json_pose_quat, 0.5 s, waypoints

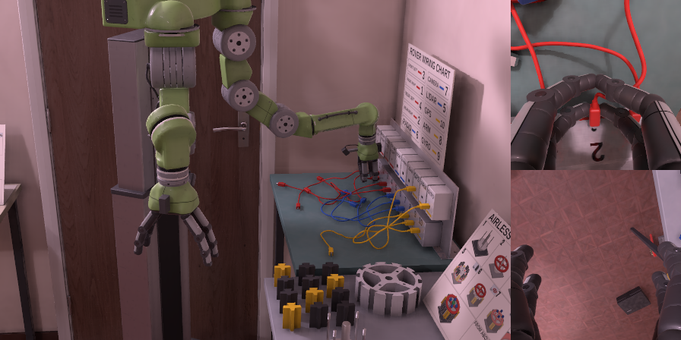R 297 -617 297, 0 0 -100, 100 7 0, 126, tips 18 -74 147, 18 74 147, -18 74 147, -18 -74 147. L 463 526 47, 5 18 -98, -43 89 14, 0, tips 18 4 145, 18 -5 145, -18 -12 146, -18 10 146. Base. Camera 847 -1629 918, -33 87 -37, 93 36 1
{"right": {"position": [0.297, -0.617, 0.297], "rotation": [0.001, -0.682, -0.732, 0.000], "gripper": 0.126, "thumb": [0.018, -0.074, 0.147], "index": [0.018, 0.074, 0.147], "middle": [-0.018, 0.074, 0.147], "ring": [-0.018, -0.074, 0.147]}, "left": {"position": [0.463, 0.526, 0.047], "rotation": [0.045, -0.217, 0.972, 0.082], "gripper": 0.000, "thumb": [0.018, 0.004, 0.145], "index": [0.018, -0.005, 0.145], "middle": [-0.018, -0.012, 0.146], "ring": [-0.018, 0.010, 0.146]}, "base": [0.000, 0.000, 0.000]}

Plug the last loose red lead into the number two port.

{"left": {"position": [0.470, 0.529, 0.047], "thumb": [0.018, -0.021, 0.128], "index": [0.018, 0.032, 0.117], "middle": [-0.018, 0.028, 0.118], "ring": [-0.018, -0.030, 0.117]}}
